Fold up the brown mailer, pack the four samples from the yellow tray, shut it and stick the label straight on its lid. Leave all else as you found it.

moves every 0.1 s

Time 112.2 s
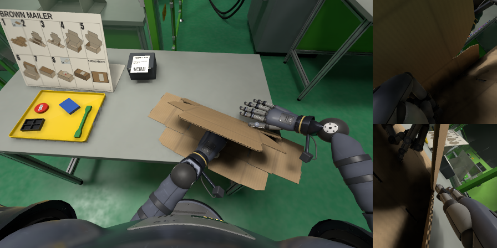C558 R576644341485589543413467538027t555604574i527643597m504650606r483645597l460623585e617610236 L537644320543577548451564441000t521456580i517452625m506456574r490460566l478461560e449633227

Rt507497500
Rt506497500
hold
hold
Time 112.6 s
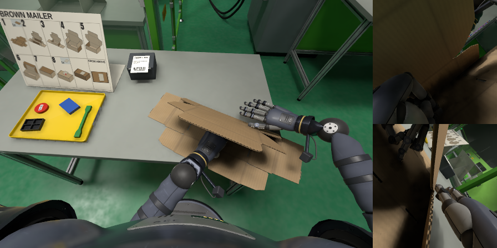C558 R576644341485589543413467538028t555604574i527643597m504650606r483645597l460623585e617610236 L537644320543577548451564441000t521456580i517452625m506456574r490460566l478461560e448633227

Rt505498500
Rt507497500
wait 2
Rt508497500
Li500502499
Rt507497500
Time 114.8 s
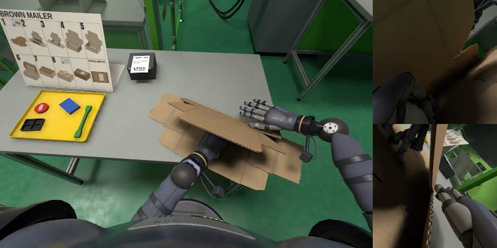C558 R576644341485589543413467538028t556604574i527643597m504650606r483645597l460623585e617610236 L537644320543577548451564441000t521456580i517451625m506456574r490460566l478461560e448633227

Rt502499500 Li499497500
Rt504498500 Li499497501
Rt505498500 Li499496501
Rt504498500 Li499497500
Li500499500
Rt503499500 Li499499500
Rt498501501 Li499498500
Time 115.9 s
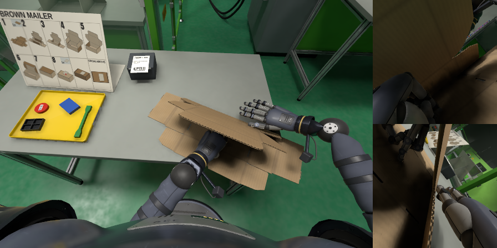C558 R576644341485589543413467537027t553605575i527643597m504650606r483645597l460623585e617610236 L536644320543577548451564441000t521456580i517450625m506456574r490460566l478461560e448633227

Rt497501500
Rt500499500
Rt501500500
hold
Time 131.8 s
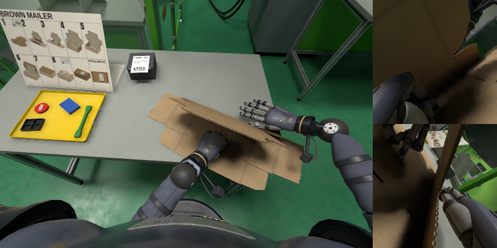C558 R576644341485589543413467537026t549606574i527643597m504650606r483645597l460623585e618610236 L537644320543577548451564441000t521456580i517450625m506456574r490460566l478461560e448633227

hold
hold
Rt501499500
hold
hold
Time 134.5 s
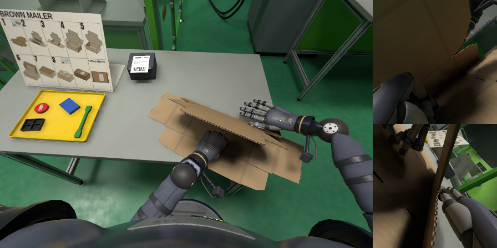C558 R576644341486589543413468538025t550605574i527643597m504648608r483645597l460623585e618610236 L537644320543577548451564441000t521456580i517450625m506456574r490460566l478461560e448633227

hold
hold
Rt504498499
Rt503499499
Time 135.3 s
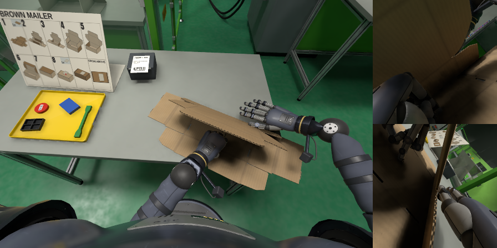C558 R576644341485589543413467538027t551605574i527643597m504650606r483645597l460623585e618610236 L537644320543577548451564441000t521456580i517450625m506456574r490460566l478461560e448633227

Rt505498500
Rt503499501
Rt502499501
Rt503499501 Li500497500
Rt499500501
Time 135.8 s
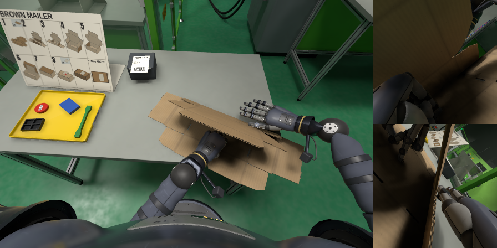C558 R576644341485589543413467538027t552605574i527643597m504650606r483645597l460623585e618610236 L537644320543577548451564441000t521456580i517450625m506456574r490460566l478461560e448633227

Rt499500500
hold
hold
Rt501500500
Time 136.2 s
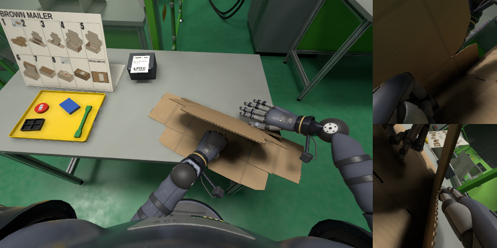C558 R576644341485589543413467537026t549605574i527643597m504650606r483645597l460623585e617610236 L536644320543577548451564441000t521456580i517450625m506456574r490460566l478461560e448633227

hold
Rt502499500 Li499497500
Rt502500500
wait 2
Rt502499500
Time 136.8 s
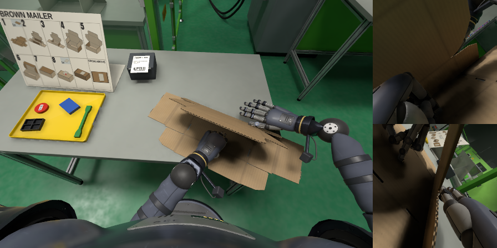C558 R576644341485589543413467537025t549606574i527643597m504650606r483645597l460623585e617610236 L537644320543577548451564441000t521456580i517450625m506456574r490460566l478461560e448633227

Rt501499500
hold
Rt503499501
Rt503499501
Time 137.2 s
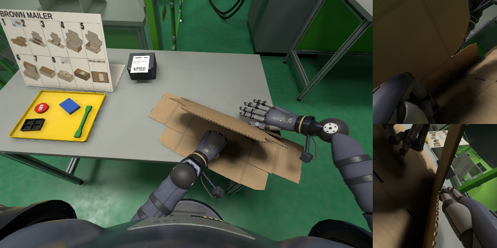C558 R576644341485589543413467537026t549606574i527643597m504650606r483645597l460623585e617610236 L537644320543577548451564441000t521456580i517450625m506456574r490460566l478461560e448633227

Rt502499501
Rt502499500
Rt503499500
Rt503499500
Rt502499500
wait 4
Rt503499500
Rt502500501
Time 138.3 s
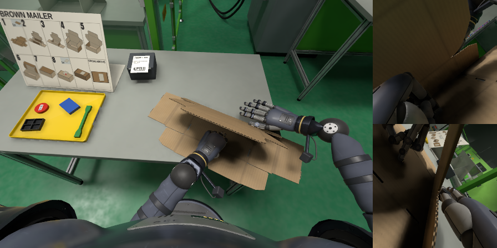C558 R576644341485589543413467537026t549605574i527643597m504650606r483645597l460623585e617610236 L537644320543577548451564441000t521456580i517450625m506456574r490460566l478461560e448633227

Rt503499500
Rt501500501
Rt502499500
hold
hold
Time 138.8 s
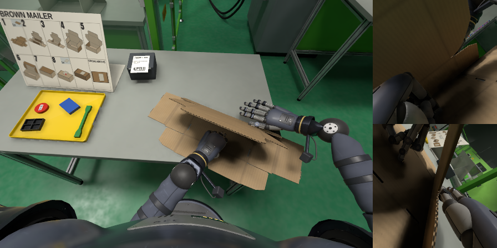C558 R576644341485589543413467537026t549606574i527643597m504650606r483645597l460623585e618610236 L537644320543577548451564441000t521456580i517450625m506456574r490460566l478461560e448633227

hold
Rt502500500
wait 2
Rt502499500
hold
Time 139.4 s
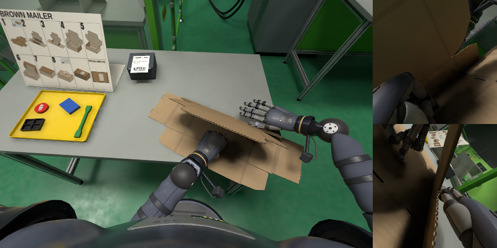C558 R576644341485589543413467537026t549606574i527643597m504650606r483645597l460623585e617610236 L537644320543577548451564441000t521456580i517450625m506456574r490460566l478461560e448633227

hold
Rt501500501
hold
Rt500500501
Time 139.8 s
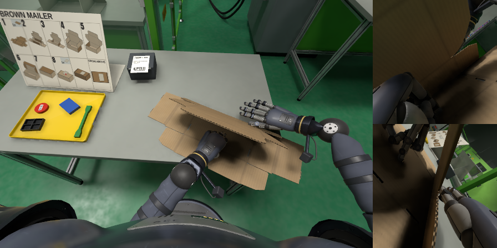C558 R576644341485589543413467537025t549606575i527643597m504650606r483645597l460623585e618610236 L537644320543577548451564441000t521456580i517450625m506456574r490460566l478461560e448633227

Rt501499500
hold
Rt503498500
Rt507497500
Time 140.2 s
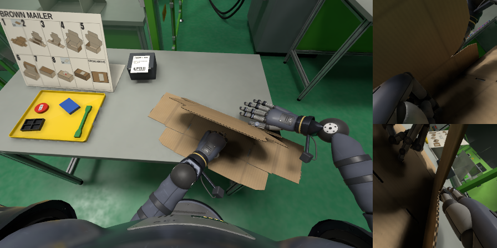C558 R576644341485589543413467537026t548606574i527643597m504650606r483645597l460623585e617610236 L537644320543577548451564441000t521456580i517450625m506456574r490460566l478461560e448633227

hold
Rt507498500m500499500
Rt505499500m500503496
Rt505499500
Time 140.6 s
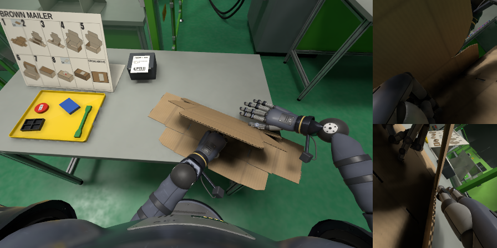C558 R576644341486589543413467538026t552605574i527643597m504648608r483645597l460623585e617610236 L537644320543577548451564441000t521456580i517450625m506456574r490460566l478461560e448633227

Rt502500500
Rt500500499
Rt499500500
hold
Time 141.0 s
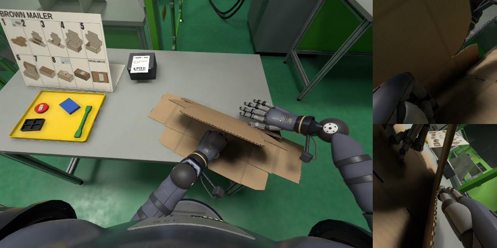C558 R576644341485589543413467537026t550605574i527643597m504650606r483645597l460623585e617610236 L536644320543577548451564441000t521456580i517450625m506456574r490460566l478461560e448633227

Li500498500
Rt501500500
hold
Rt501500500
R502500503498500501500
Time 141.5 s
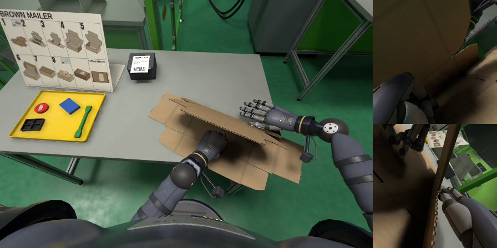C558 R576644341485589543413467537026t550606574i527643597m504650606r483645597l460623585e617610236 L536644320543577548451564441000t521456580i517450625m506456574r490460566l478461560e448633227

R504497506496500504500
R507496512495500505500
R510497516495500505500
R512498517496500505500
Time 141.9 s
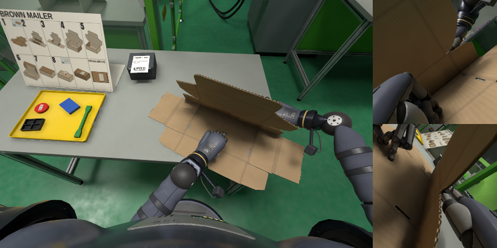C558 R579642345479590537415464540026t550606574i527643597m504650606r483645597l460623585e618610242 L537644320543577548451564441000t521456580i517450625m506456574r490460566l478461560e448633227

R513499517498500504500
R513502517499500503500 Li499497500
R513504516499501502500t505499500
R513507516500502501500
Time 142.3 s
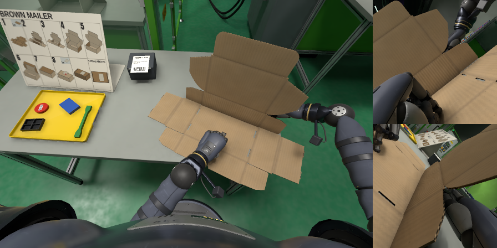C558 R583642351475590535417461541026t550605574i527643597m504650606r483645597l460623585e616611250 L537644320543577548451564441000t521456580i517450625m506456574r490460566l478461560e448633227

R514509515500502501500t504499500
R511509512500502502500
R508508509500502501500t501499500
R505506505
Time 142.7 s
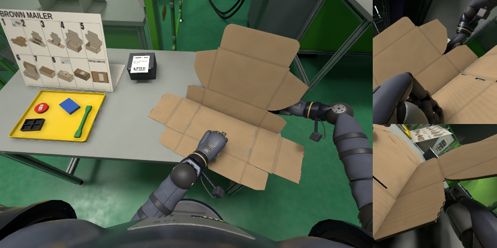C558 R588646356474590536420459543027t555604574i527643597m504650606r483645597l460623585e614611254 L537644320543577548451564441000t521456580i517450625m506456574r490460566l478461560e448633227

R502503502500501500500
hold
hold
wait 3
R501501501t499501500
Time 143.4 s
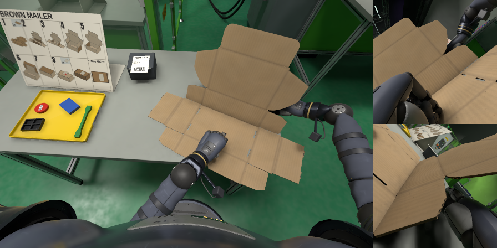C558 R589646357474590536420459544028t556603574i527643597m504650606r483645597l460623585e614612254 L537644320543577548451564441000t521456580i517450625m506456574r490460566l478461560e448633227

hold
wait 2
Rt501500500
hold
hold
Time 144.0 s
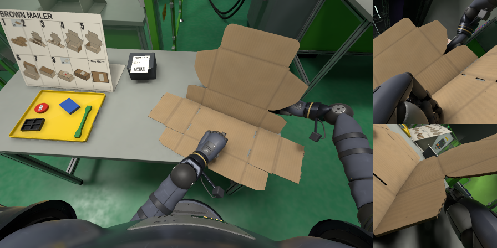C558 R589646357474590536420459544028t557604574i527643597m504650606r483645597l460623585e614612254 L537644320543577548451564441000t521456580i517450625m506456574r490460566l478461560e448633227

Rt497501500
hold
R501501501
R506499498499499501500t501500500
R513497495499498503500
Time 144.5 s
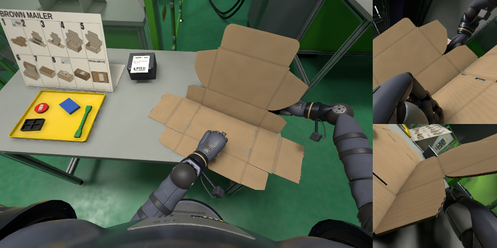C558 R590646356474590536420459544027t554605574i527643597m504650606r483645597l460623585e615611254 L537644320543577548451564441000t521456580i517449625m506456574r490460566l478461560e449633227

R520494492498497505500
R526491488496495506500t501499500
R529489484495495508500
R527489481495497510500t500500501 Li500498500
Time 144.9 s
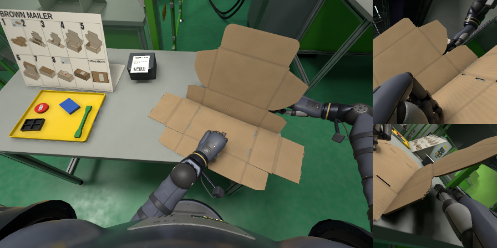C558 R600642350463588530421454541028t556604574i527643597m504650606r483645597l460623585e618608254 L537644320543577548451564441000t521456580i517450625m506456574r490460566l478461560e448633227

R525487479494498511500
R523485477494499512500e511489493
R518487480495500511500
R512491485496500509500
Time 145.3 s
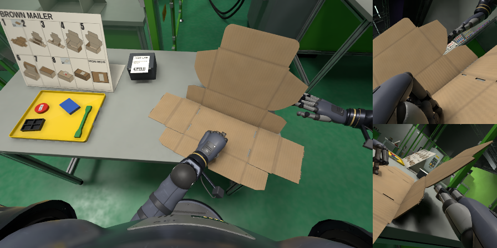C558 R609636340448582523430444543028t556604575i527643597m504650606r483645597l460623585e622604251 L537644320543577548451564441000t521456580i517450625m506456574r490460566l478461560e448633227

R506496491497500505500
R502499498
R500500501
Li499498500
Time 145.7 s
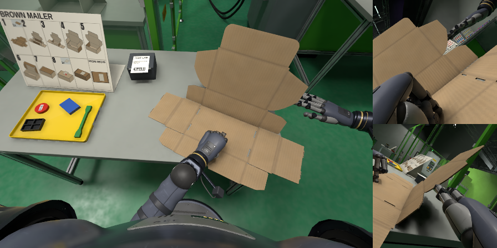C558 R610634338445581521432442545028t556604575i527643597m504650606r483645597l460623585e622604250 L537644320543577548451564441000t521456580i517450625m506456574r490460566l478461560e448633227

hold
Rt501498501i498495505m500502497
Rt501489508i492470524m499471516r500486512l500497503
Rt496476513i490437531m500421513r502443523l502476516
Rt485463511i494414521m501401482r506405499l511434511
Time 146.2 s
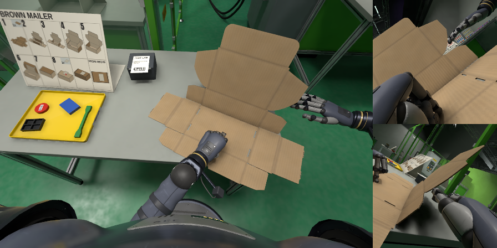C558 R610634338445581521432442545009t555594583i519617619m504619624r483628611l460617591e622604250 L537644320543577548451564441000t521456580i517450625m506456574r490460566l478461560e448633227

Rt472455501i498433506m502425452r507412458l517421480
Rt473463495m502467455r505449450l514441461
Rt481476495i500487497l508479463
Rt492490496m501499493l503498484
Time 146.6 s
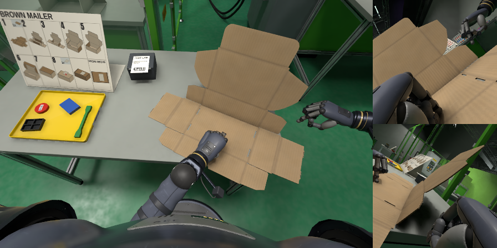C558 R610634338445581521432442545000t526549583i517551625m506544577r490540571l477538566e622604250 L537644320543577548451564441000t521456580i517450625m506456574r490460566l478461560e448633227

Rt496495498r500501495l501501494
R497501501500500502500t497498498i500498500m500500499
R492501501500500505500
R487502502500501508500r500500499
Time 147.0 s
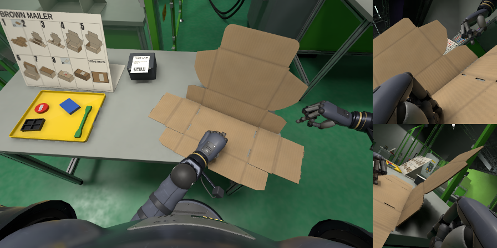C558 R608634338442579522434439545000t521545580i517548624m506544574r490541566l478539560e621605250 L537644320543577548451564441000t521456580i517450625m506456574r490460566l478461560e448633227

R482503503501502510500
R479503503501502511500
R478503504501501512500
R481503504501501510500
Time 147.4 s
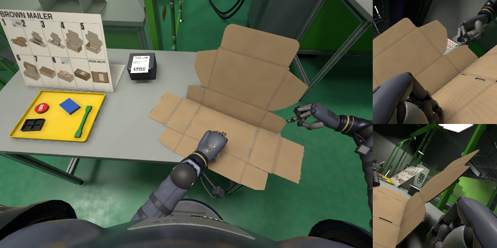C558 R599634339431568524446429545000t521544580i517546624m506544574r490540566l478539560e616611249 L537644320543577548451564441000t521456580i517450625m506456574r490460566l478461560e448633227

R486503503501501507500
R492502501500501504500
R497501501
R500501501500500501500
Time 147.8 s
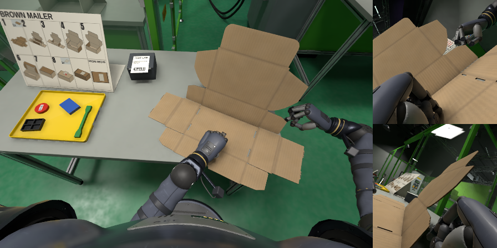C558 R595635339427563525451425545000t521544580i517546624m506544574r490540566l478539560e613613249 L537644320543577548451564441000t521456580i517450625m506456574r490460566l478461560e448633227

hold
hold
R499500500
R496498497
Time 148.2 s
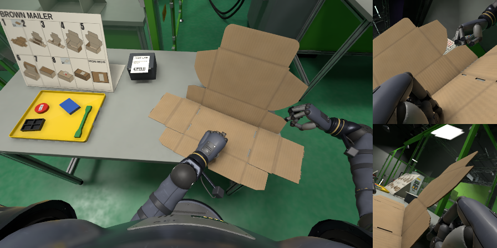C558 R594635339426563525452425545000t521544580i517546624m506544574r490540566l478539560e613614249 L537644320543577548451564441000t521456580i517450625m506456574r490460566l478461560e448633227

R493497493500500499500
R491496490501501498500e503500480
R491495488502501497500i500502501
R491495487502501497500
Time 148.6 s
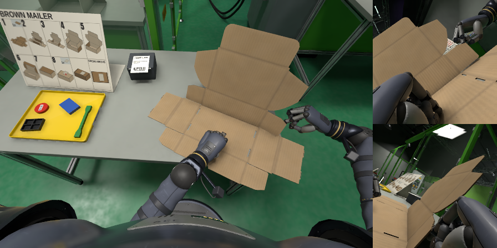C558 R591632335429564527450426544000t521544580i517546624m506544574r490540566l478539560e614614241 L537644320543577548451564441000t521456580i517450625m506456574r490460566l478461560e448633227

R490496487502502497500
R489496488503503496500
R488497489503504496500i499502501
R487498489502505496500
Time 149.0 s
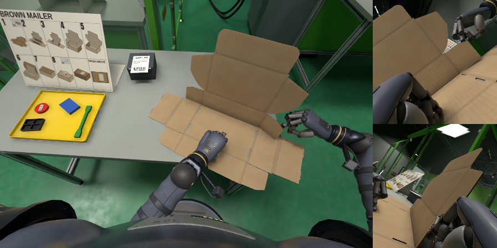C558 R586630329434567533447427544000t521544580i517547624m506544574r490540566l478539560e613614231 L537644320543577548451564441000t521456580i517450625m506456574r490460566l478461560e448633227

R485498491502506495500
R483497494502506495500
R483497498501508495500
R483497500501509496500i499503501
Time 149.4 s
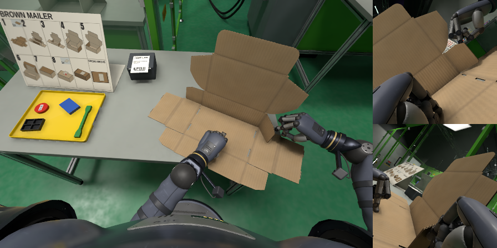C558 R579629327443571541446430548000t521544580i517547624m506544574r490540566l478539560e610614221 L537644320543577548451564441000t521456580i517450625m506456574r490460566l478461560e448633227

R483497502501511496500e496498482
R483497503500512496500
R483498504499513497500i499503501
R484498506499514498500
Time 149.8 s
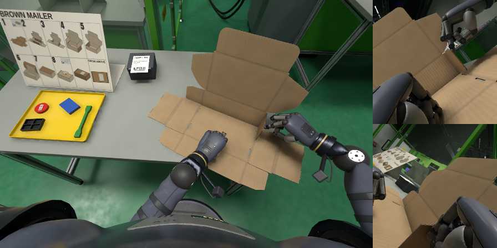C558 R572628328456574550452433557000t521544580i517548625m506544574r490540566l478539560e609613214 L536644320543577548451564441000t521456580i517450625m506456574r490460566l478461560e448633227

R486499509498515498500
R487500512498516498500
R488500513498514499500
R489499514498513499500i500501500
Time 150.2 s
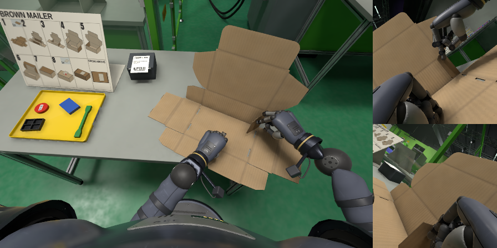C558 R567627332470577556464436568000t521544580i517549625m506544574r490540566l478539560e609613213 L536644320543577548451564441000t521456580i517449625m506456574r490460566l478461560e448633227

R492500513498511499500
R496501511498508499500i500501500
R499501507499504499500i500501500
R500501504i500499500
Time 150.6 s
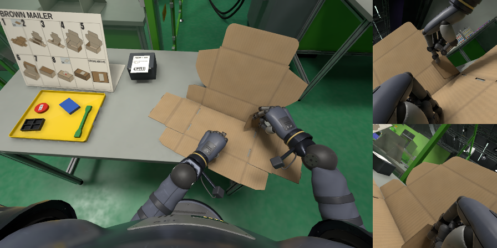C558 R565627337477579558472438573000t521544580i517549624m506544574r490540566l478539560e597622216 L537644320543577548451564441000t521456580i517449625m506456574r490460566l478461560e449633227

Ri499500500
Ri500499500 Li500498500
hold
Ri500499500
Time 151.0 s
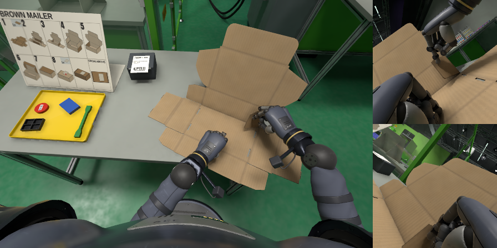C558 R565627337478578558472438573000t521544580i517548624m506544574r490540566l478539560e596623216 L537644320543577548451564441000t521456580i517449625m506456574r490460566l478461560e449633227

hold
Ri500501500
hold
hold
Ri499503501
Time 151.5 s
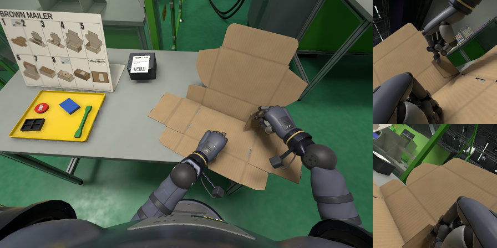C558 R565627337478579558472438573000t521544580i518546624m506544574r490540566l478539560e596622216 L537644320543577548451564441000t521456580i517449625m506456574r490460566l478461560e448633227

hold
hold
Ri499503501
hold
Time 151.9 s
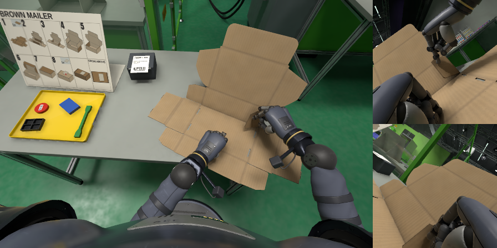C558 R565627337478579558471438573000t521544580i517548624m506544574r490540566l478539560e596622216 L537644320543577548451564441000t521456580i517449625m506456574r490460566l478461560e448633227

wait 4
Li499499500
hold
hold
Ri499500500
Ri499500500
Ri500499500
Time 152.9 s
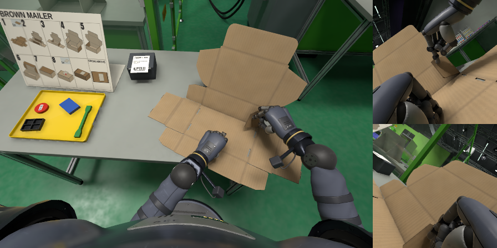C558 R565627337478579558471438573000t521544580i517549625m506544574r490540566l478539560e596622216 L537644320543577548451564441000t521456580i517449625m506456574r490460566l478461560e448633227

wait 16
Li500499500
hold
hold
hold
hold
hold
hold
hold
hold
hold
hold
hold
hold
hold
Ri500500499
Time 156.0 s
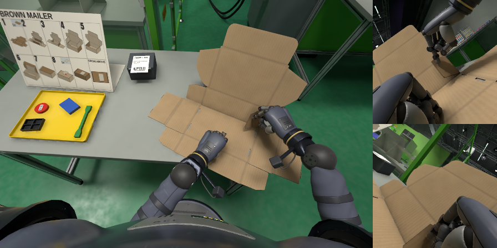C558 R565627337478579558471438573000t521544580i517548624m506544574r490540566l478539560e596622216 L537644320543577548451564441000t521456580i517449625m506456574r490460566l478461560e448633227

hold
Ri500498499
Ri500500501
Ri500498500
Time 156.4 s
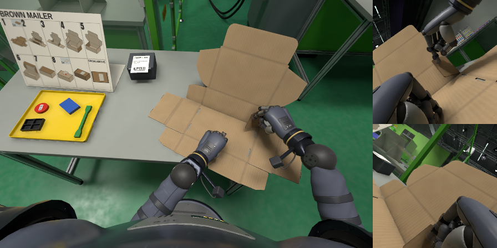C558 R565627337478579558471438573000t521544580i518546624m506544574r490540566l478539560e596622216 L537644320543577548451564441000t521456580i517449625m506456574r490460566l478461560e448633227

Ri500498499
Ri500497499
Ri500497499
Ri500498499
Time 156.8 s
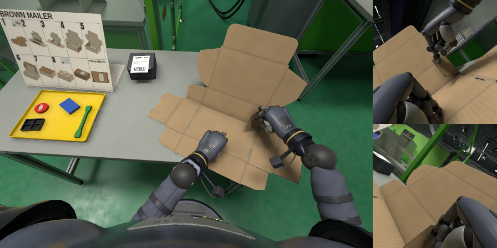C558 R565627337478579558471438573000t521544580i518543623m506544574r490540566l478539560e596622216 L537644320543577548451564441000t521456580i517449625m506456574r490460566l478461560e448633227

Ri500501500
hold
Ri499504501
hold
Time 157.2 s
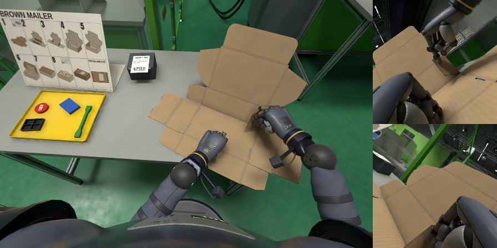C558 R565627337478579558471438573000t521544580i518543622m506544574r490540566l478539560e596622216 L537644320543577548451564441000t521456580i517449625m506456574r490460566l478461560e448633227

hold
Ri499502501
hold
hold
